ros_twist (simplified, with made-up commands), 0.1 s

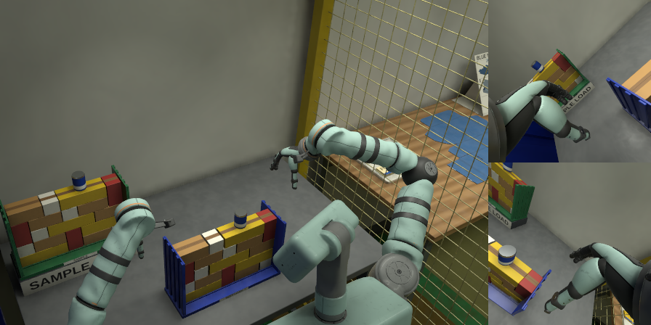R 479 -180 349, 0 16 -99, 100 0 0, 81, tips 13 -10 103, 18 89 104, 3 89 105. L 498 259 276, 0 -8 -100, -100 1 0, 62, tips 13 -2 105, 18 -76 106, 3 -76 105. Base. Camera -393 556 1188, 67 -46 -58, -53 -84 5

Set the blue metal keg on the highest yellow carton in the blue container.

finished: true
